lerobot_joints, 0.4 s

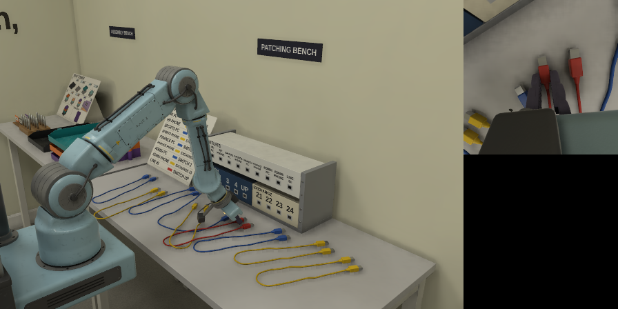R joints -2 53 -1 117 27 -28 2, 607 -22 765, 54 -14 -83, -25 -97 0, 14. Torso joints 514. Base. Camera -250 -969 1446, 62 71 -33, 75 -66 0
{"j1.pos": -1.7, "j2.pos": 53.5, "j3.pos": -1.3, "j4.pos": 116.5, "j5.pos": 26.8, "j6.pos": -27.9, "j7.pos": 2.4, "grip.pos": 19, "t1.pos": 514.0, "forward.pos": 0.0, "left.pos": 0.0, "turn_left.pos": 0.0}

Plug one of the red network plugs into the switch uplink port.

{"j1.pos": -2.7, "j2.pos": 49.9, "j3.pos": -2.3, "j4.pos": 117.6, "j5.pos": 26.9, "j6.pos": -24.8, "j7.pos": 1.1, "grip.pos": 11, "t1.pos": 514.1, "forward.pos": 0.0, "left.pos": -0.2, "turn_left.pos": 0.0}
